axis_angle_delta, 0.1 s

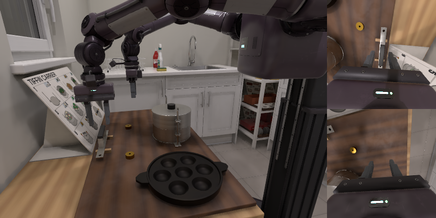R 577 -209 915, 0 0 -100, 9 -100 0, 46. L 640 100 899, -1 0 -100, 98 20 -1, 40. Base. Camera 428 645 1115, 1 -95 -31, -100 0 -2

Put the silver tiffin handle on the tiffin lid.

right position: 0.0 0.0 0.0
left position: 0.2 0.1 -0.7; rotation: -0.23 -0.93 -0.29 0.5
base: 0.0 0.0 0.0
